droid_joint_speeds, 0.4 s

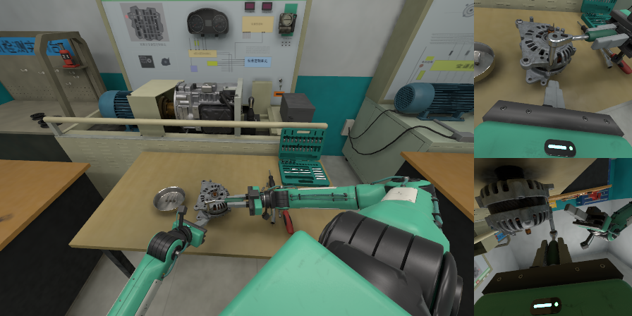R joints -18 69 -18 106 7 34 43, 482 -350 152, 65 76 -6, -76 65 0, 21. L joints 29 3 -61 93 -150 49 -4, 507 -232 98, 32 -76 -57, -92 -39 0, 0. Torso joints 681. Camera 118 -61 735, 59 -52 -62, -67 -75 0

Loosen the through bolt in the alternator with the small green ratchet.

[-0.58, -0.68, 0.63, 0.50, 0.15, -0.84, -0.51, 1.00, 0.00, 0.00, 0.00, 0.00, 0.00, 0.00, 0.00, 1.00, 0.000]
